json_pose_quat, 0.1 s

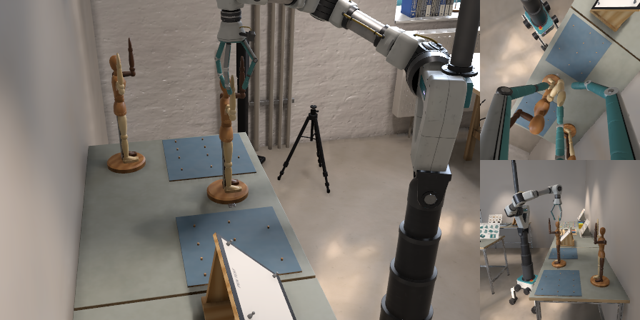R 594 -131 445, -2 2 -100, 91 41 -1, 55, tips 0 -34 199, 30 17 200, -29 17 199. Base. Camera 286 1457 1050, 16 -87 -47, -98 -18 0
{"arm": {"position": [0.594, -0.131, 0.445], "rotation": [0.014, -0.542, -0.840, -0.001], "gripper": 0.055, "thumb": [0.000, -0.034, 0.199], "index": [0.030, 0.017, 0.200], "middle": [-0.029, 0.017, 0.199]}, "base": [0.000, 0.000, 0.000]}

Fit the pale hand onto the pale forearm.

{"arm": {"position": [0.593, -0.131, 0.450], "rotation": [0.015, -0.541, -0.841, -0.001], "thumb": [0.000, -0.033, 0.199], "index": [0.029, 0.017, 0.200], "middle": [-0.030, 0.017, 0.199]}}
